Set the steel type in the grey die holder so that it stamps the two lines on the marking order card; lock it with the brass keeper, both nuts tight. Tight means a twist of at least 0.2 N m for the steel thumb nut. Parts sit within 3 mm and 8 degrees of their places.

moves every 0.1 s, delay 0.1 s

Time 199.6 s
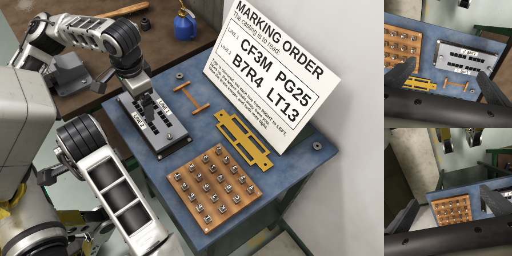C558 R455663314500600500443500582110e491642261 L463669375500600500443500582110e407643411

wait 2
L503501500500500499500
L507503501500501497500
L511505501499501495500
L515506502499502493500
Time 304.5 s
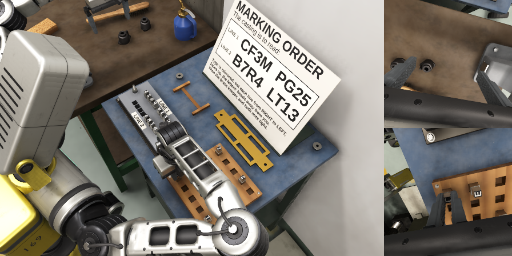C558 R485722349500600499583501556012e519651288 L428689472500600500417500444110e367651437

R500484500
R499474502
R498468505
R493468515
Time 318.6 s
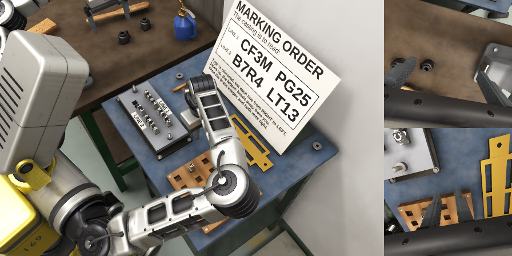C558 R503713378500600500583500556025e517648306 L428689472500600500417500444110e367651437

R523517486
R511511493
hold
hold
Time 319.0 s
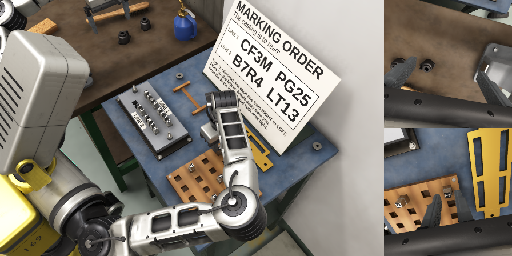C558 R516718370499600500583500556025e520652299 L428689472500600500417500444110e367651437

hold
R500506501
R499511500
R499512500
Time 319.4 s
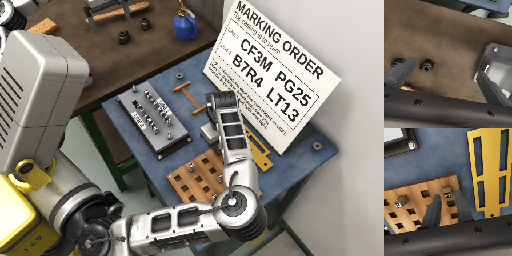C558 R516718370500600500583500556025e520653299 L428689472500600500417500444110e367651437

R500507500
R500503500
R500501500
hold
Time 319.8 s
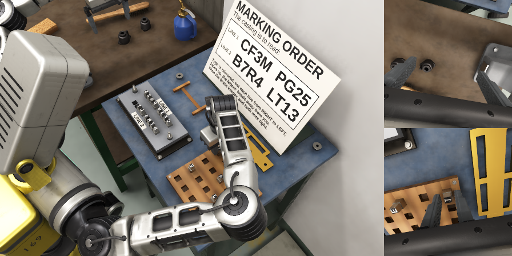C558 R516722370500600500583500556025e520654299 L428689472500600500417500444110e367651437

R500500500500500500475
hold
hold
hold
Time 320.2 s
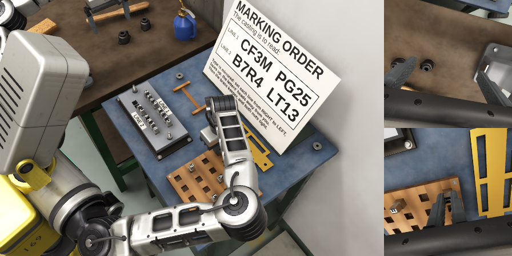C558 R516722370500600500583500556012e520654299 L428689472500600500417500444110e367651437

R500498500
R500490501
R500479501
R497470502
R492466506
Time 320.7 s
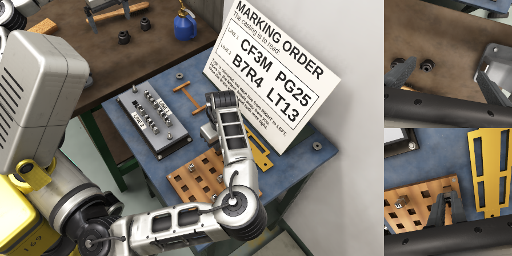C558 R516716371500600500583500556012e520653299 L428689472500600500417500444110e367651437

R479469514e491482514
R467476522e488481524
R460487526
R457496528
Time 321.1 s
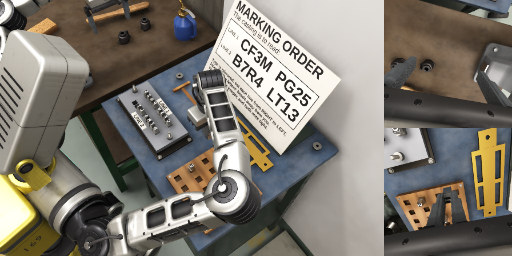C558 R506705377500600500583500556012e516646304 L428689472500600500417500444110e367651437

R457500528
R457501528
R457500528e481493535
R457500528e478493535
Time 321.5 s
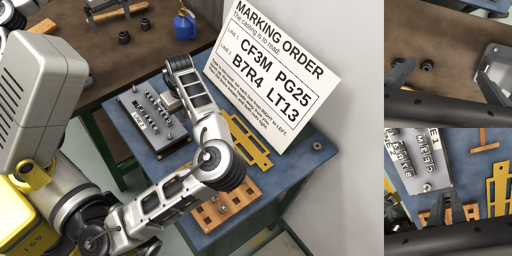C558 R487705389500600500583500556012e510643319 L428689472500600500417500444110e367651437

R457499528e476495535
R457500528e474498535
R457500528
R457500527
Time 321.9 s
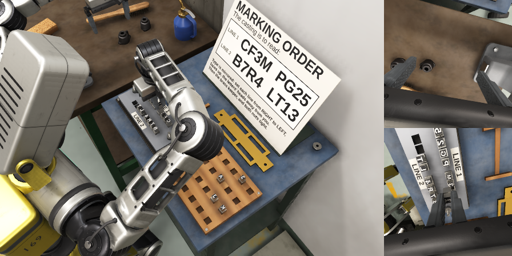C558 R469704401500600500583500556012e500641334 L428689472500600500417500444110e367651437

R461500525
R467500522
R477505516
R486510509
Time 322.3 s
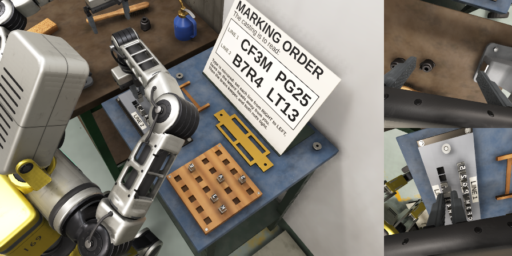C558 R453705411500600500583500556012e488642346 L428689472500600500417500444110e367651437

R494515504
R498517501
R499515500
R500510500
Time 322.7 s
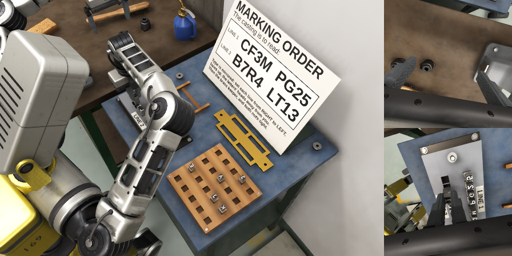C558 R450711412500600500583500556012e485645350 L428689472500600500417500444110e367651437

R500505500
hold
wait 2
R500502499
R500504499
